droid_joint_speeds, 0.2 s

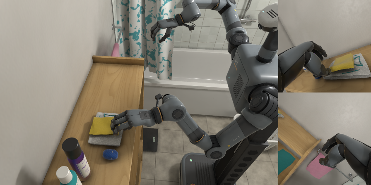R joints 76 105 -47 122 -96 51 -140, 532 -199 135, 41 8 -91, 89 16 42, 25, tips 17 26 124, 25 67 124, 6 68 124, -14 68 121. L joints 27 14 6 116 -15 -67 30, 655 351 71, 68 15 -72, -64 -36 -68, 42, tips 17 -17 124, 26 -76 125, 6 -76 124, -15 -76 121. Torso joints 877. Camera 534 798 724, 7 -70 -71, -100 -10 0

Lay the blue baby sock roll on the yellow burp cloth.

[0.00, 0.01, 0.00, 0.00, 0.01, -0.01, 0.00, 0.74, 0.000, 0.000, 0.000, 0.000, 0.000, 0.000, 0.000, 0.000, 0.000, 0.000, 0.000, 0.000, 0.39, -0.08, 0.00, -0.31, -0.48, -0.59, 0.31, 0.47, 0.000, 0.026, 0.000, 0.004, -0.030, 0.000, 0.000, -0.032, 0.000, -0.004, -0.032, 0.000, 0.000]
